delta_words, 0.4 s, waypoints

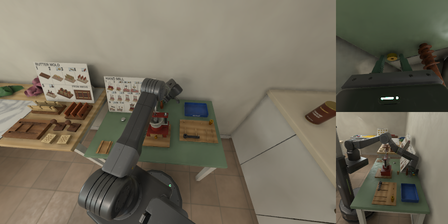R -46 758 762, -52 81 28, -47 0 -88, 42. Base. Head -61 50. Camera 776, 0 77 64, 100 0 0

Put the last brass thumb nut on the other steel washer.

R right 0 tipaway 0 close 40 B500500500
